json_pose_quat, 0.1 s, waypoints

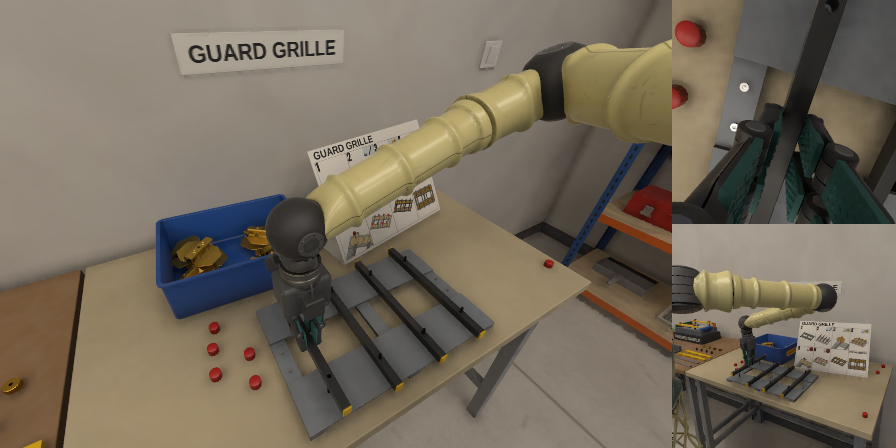R 547 -365 74, 0 0 -100, -61 -79 0, 15. Base. Camera 374 -73 555, 30 -75 -58, -92 -38 1
{"arm": {"position": [0.547, -0.365, 0.074], "rotation": [0.001, -0.946, 0.325, 0.001], "gripper": 0.015}, "base": [0.000, 0.000, 0.000]}

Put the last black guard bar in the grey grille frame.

{"arm": {"position": [0.548, -0.367, 0.066], "rotation": [0.001, -0.946, 0.325, 0.000], "gripper": 0.000}}
